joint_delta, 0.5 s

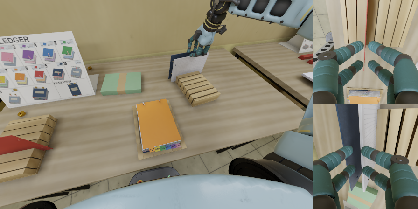R joints -47 139 48 77 -62 70 15, 603 -292 173, 31 5 -95, -94 -15 -32, 12, tips 18 -27 131, 19 1 127, -19 2 127, -19 -26 132. L joints 38 122 -22 109 -57 101 11, 300 465 213, -3 -3 -100, 100 9 -3, 6, tips 18 11 131, 19 -11 131, -19 -12 131, -19 12 131. Torso joints 605. Base. Camera 125 -13 446, 58 -11 -80, -18 -98 0

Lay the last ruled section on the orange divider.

R500500500500500500500501t500500500i500500501m500500500r500500500 L557509380505447443416501t500500500i500500500m500500500r500500499 B500500500
